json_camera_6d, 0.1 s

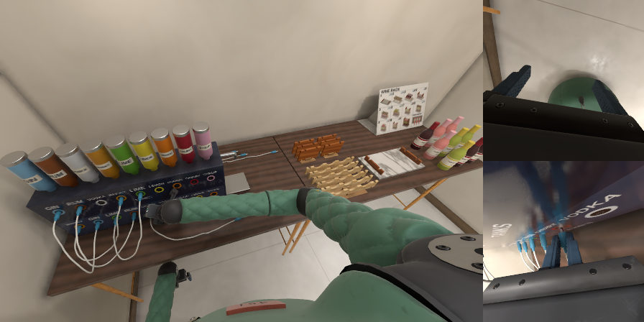R -385 225 795, -70 22 68, 71 31 63, 12. L -341 660 1006, 0 69 72, 96 -20 19, 110. Base. Camera 1613, 0 -69 -72
{"right": {"position": [-0.385, 0.225, 0.795], "rotation": [0.074, -0.924, 0.375, 0.707, 0.314, 0.634], "gripper": 0.012}, "left": {"position": [-0.341, 0.660, 1.006], "rotation": [-0.278, -0.693, 0.665, 0.961, -0.199, 0.193], "gripper": 0.110}, "base": [0.000, 0.000, 0.000]}

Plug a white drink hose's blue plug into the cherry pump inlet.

{"right": {"position": [-0.386, 0.220, 0.799], "rotation": [0.077, -0.925, 0.372, 0.708, 0.313, 0.633], "gripper": 0.000}, "left": {"position": [-0.341, 0.660, 1.006], "rotation": [-0.278, -0.694, 0.665, 0.961, -0.199, 0.194], "gripper": 0.110}, "base": [0.000, 0.000, 0.000]}
